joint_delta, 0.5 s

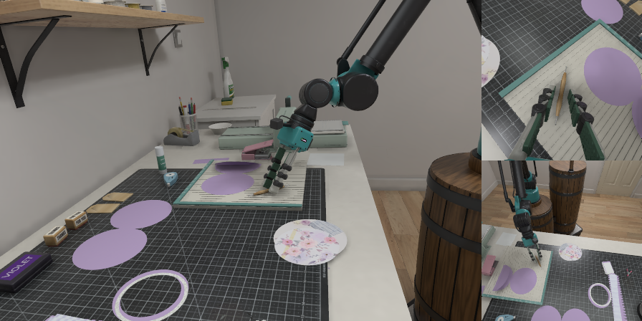R joints -61 30 143 13 59 -24, 507 584 35, 9 54 -84, 99 -16 0, 28. Camera -149 1057 395, 81 -48 -34, -53 -84 -9

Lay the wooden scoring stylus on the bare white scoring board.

R504423417502503495524
